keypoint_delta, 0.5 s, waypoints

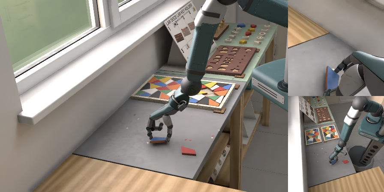R -9 842 1351, -9 97 -23, -94 0 34, 32, tips 14 14 125, 15 79 126, 7 43 70. Base. Camera 866, -4 44 90, 100 8 0

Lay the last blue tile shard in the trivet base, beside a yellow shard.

R500509500495499501503499498t500501500i500499500m500500500 B500500500
